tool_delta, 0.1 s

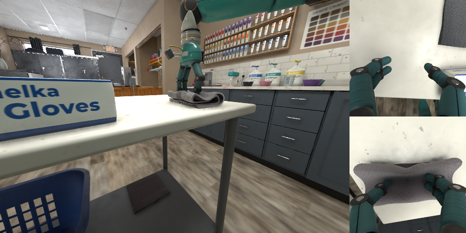R 50 21 406, 0 100 1, -40 -1 92, 70, tips 0 -44 146, 12 43 146, -12 43 147. L -471 -66 80, -17 95 24, 82 0 57, 70, tips 0 44 146, 12 -42 147, -12 -43 147. Head -34 14. Camera 906, 0 25 97, 100 0 0

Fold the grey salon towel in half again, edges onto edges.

R497500500500500514499t500500500i500500500m500500501 L500500500500500500499t500500500i500500500m500500500
